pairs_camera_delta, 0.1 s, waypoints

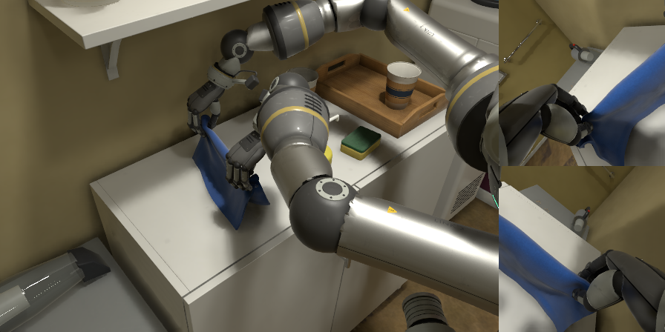R -97 -81 1017, 4 76 65, -88 33 -33, 1, tips 13 35 102, 19 49 105, 4 47 104, -10 43 102, -23 44 92. L -11 26 891, 4 75 66, 88 -34 33, 4, tips 16 -34 103, 19 -52 106, 3 -51 105, -11 -45 103, -23 -46 92. Camera 696, -1 -77 -64

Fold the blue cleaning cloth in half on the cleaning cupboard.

R: position x=+15 y=-10 z=-1 rotation rx=-1.0 ry=-1.1 rz=+2.0 grip=-1 thumb thumb_x=+2 thumb_y=+17 thumb_z=-8 index index_x=-1 index_y=-13 index_z=-5 middle middle_x=+0 middle_y=-5 middle_z=-2 ring ring_x=+0 ring_y=+0 ring_z=+0 little little_x=+0 little_y=+1 little_z=+0 | L: position x=+14 y=-9 z=-2 rotation rx=-1.3 ry=-0.7 rz=+1.9 grip=-4 thumb thumb_x=+0 thumb_y=-16 thumb_z=-7 index index_x=-1 index_y=+13 index_z=-5 middle middle_x=+0 middle_y=+6 middle_z=-2 ring ring_x=+0 ring_y=+0 ring_z=+0 little little_x=+0 little_y=+0 little_z=+0
